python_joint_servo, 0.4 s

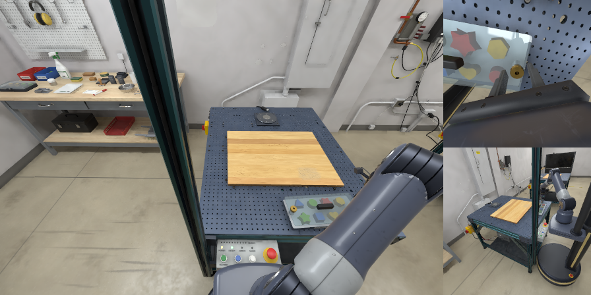R joints 52 62 61 0 58 98, 412 -452 68, 0 0 -100, 50 -86 0, 44. Torso joints 565. Base. Head 0 43. Camera 24 152 776, 73 0 -68, 0 -100 0
arm.servo_j([0.910, 1.076, 1.065, 0.000, 1.004, 1.703])
arm.gripper.move(0.044)
torso.move(0.565)
base.move(0.000, 0.000, 0.000)
head.move(0.001, 0.750)

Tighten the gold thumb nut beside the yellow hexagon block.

arm.servo_j([0.908, 0.969, 1.133, -0.007, 1.038, 1.708])
arm.gripper.move(0.068)
